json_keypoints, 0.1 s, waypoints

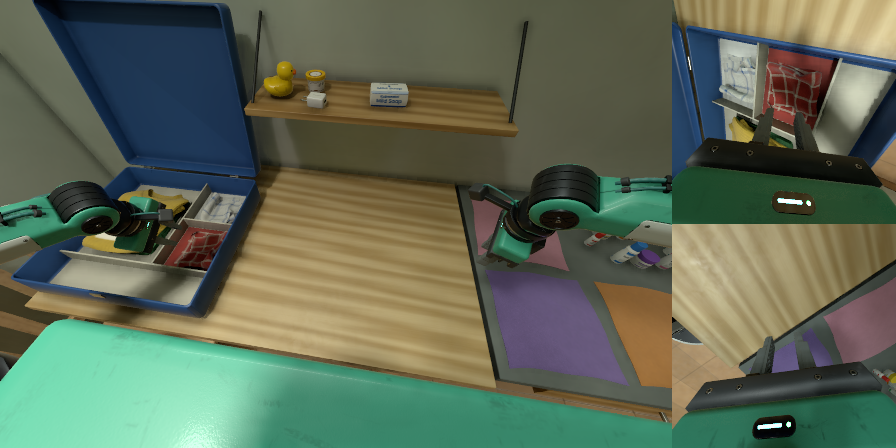R 454 -264 191, 18 0 -98, 91 -38 16, 30. L 426 469 145, 41 -1 -91, -91 0 -41, 30. Base. Head 9 52. Camera 128 12 647, 61 9 -78, 15 -99 0
{"right": {"points": [433.4, -263.8, 309.5, 431.9, -254.6, 187.4, 477.1, -273.2, 195.4]}, "left": {"points": [376.7, 470.0, 254.2, 402.5, 469.3, 134.3, 448.5, 469.4, 154.8]}, "base": [0.0, 0.0, 0.000], "head": [0.152, 0.899]}

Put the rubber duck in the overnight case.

{"right": {"points": [434.1, -263.9, 309.7, 431.8, -254.6, 187.5, 477.1, -273.2, 195.3]}, "left": {"points": [383.1, 469.4, 265.5, 406.4, 468.8, 145.1, 452.9, 468.9, 164.7]}, "head": [0.149, 0.899]}
